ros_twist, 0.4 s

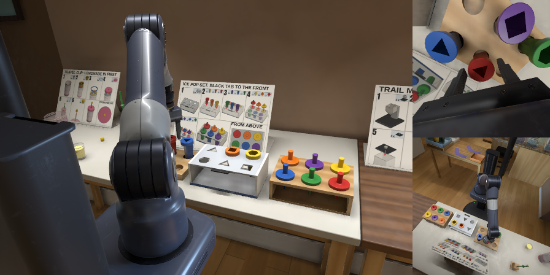R 559 268 96, 0 0 -100, -77 64 0, 66. Base. Camera -326 -326 596, 81 39 -43, 41 -91 -6

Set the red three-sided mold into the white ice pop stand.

twist: {linear: {x: 0.002, y: 0.000, z: -0.002}, angular: {x: 0.02, y: 0.00, z: 0.00}}
gripper: {position: 0.039}
cmd_vel: {linear: {x: 0.000, y: 0.000}, angular: {z: 0.000}}
